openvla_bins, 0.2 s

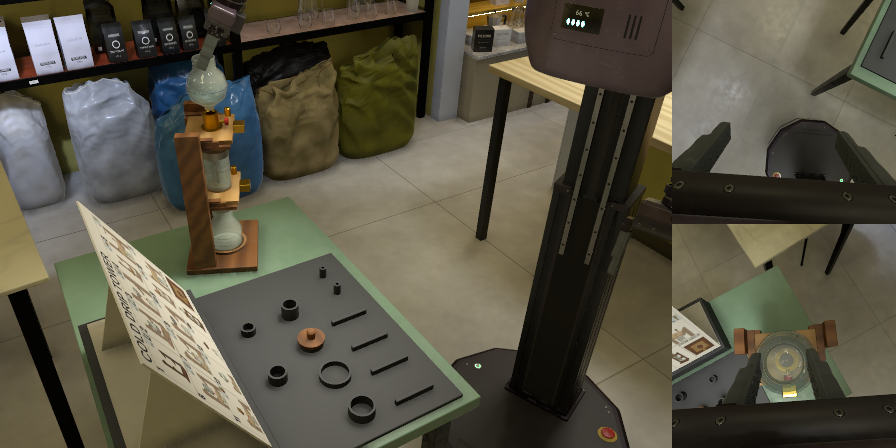R -263 -329 1219, -45 77 46, -9 -55 83, 45. L 496 91 959, -22 93 31, -77 -36 53, 110. Base. Camera 866, 0 -83 -56

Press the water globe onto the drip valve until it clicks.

128 130 131 128 128 128 81 128 128 128 128 128 128 255 128 128 128
